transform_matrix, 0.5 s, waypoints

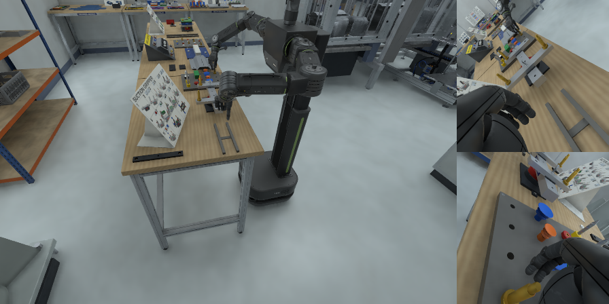R 345 -542 944, 0 0 -100, 51 86 0, 41, tips 12 13 104, 20 66 105, 5 66 105, -8 33 56, -18 32 50. L 469 355 1092, 0 0 -100, 1 100 0, 64, tips 12 -1 105, 17 -77 105, 4 -77 105, -11 -78 102, -23 -79 90. Base. Camera 663 1138 1595, -19 -71 -67, -97 24 2
right matrix: -0.863 0.506 -0.005 0.345 0.506 0.863 0.002 -0.542 0.005 -0.001 -1.000 0.944; gripper: 0.041; thumb: 0.012 0.013 0.104; index: 0.020 0.066 0.105; middle: 0.005 0.066 0.105; ring: -0.008 0.033 0.056; little: -0.018 0.032 0.050
left matrix: -1.000 0.009 0.003 0.469 0.009 1.000 0.003 0.355 -0.003 0.003 -1.000 1.092; gripper: 0.064; thumb: 0.012 -0.001 0.105; index: 0.017 -0.077 0.105; middle: 0.004 -0.077 0.105; ring: -0.011 -0.078 0.102; little: -0.023 -0.079 0.090
base: 0.000 0.000 0.000

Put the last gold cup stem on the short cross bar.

right matrix: -0.863 0.506 -0.003 0.345 0.506 0.863 0.000 -0.542 0.003 -0.002 -1.000 0.942; gripper: 0.031; thumb: 0.012 0.018 0.104; index: 0.020 0.061 0.105; middle: 0.005 0.062 0.105; little: -0.017 0.032 0.050
left matrix: -1.000 0.009 0.003 0.468 0.009 1.000 0.001 0.355 -0.003 0.001 -1.000 1.092; thumb: 0.013 -0.001 0.105; index: 0.017 -0.078 0.105; little: -0.023 -0.079 0.091
